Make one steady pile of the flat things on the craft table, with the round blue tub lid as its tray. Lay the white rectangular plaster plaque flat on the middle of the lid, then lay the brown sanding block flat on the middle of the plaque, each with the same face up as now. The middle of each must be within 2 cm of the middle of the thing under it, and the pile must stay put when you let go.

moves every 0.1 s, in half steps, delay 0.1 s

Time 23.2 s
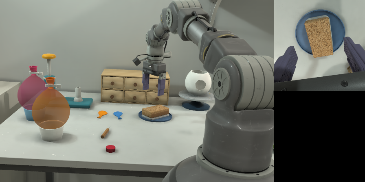C516 R522591569501600503437498578086e536508487

hold
hold
hold
hold
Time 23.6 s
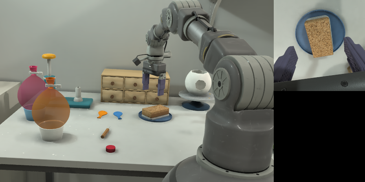C516 R522591569501600503437498578086e536508487

done
